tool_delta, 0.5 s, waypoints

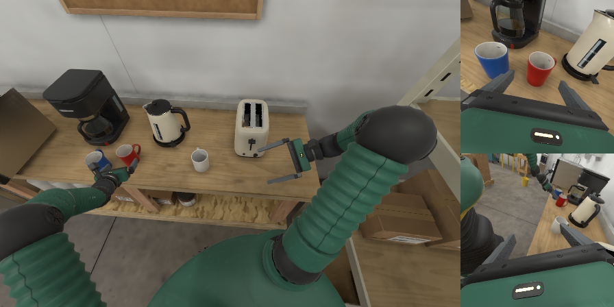R 132 570 354, -88 47 -4, -27 -43 86, 110. L -502 713 451, -22 52 83, 97 0 26, 110. Base. Head -31 54. Camera 1707, 0 81 58, 100 0 0

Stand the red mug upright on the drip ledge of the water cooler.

R500500500 L504501590502500500500 B500500500
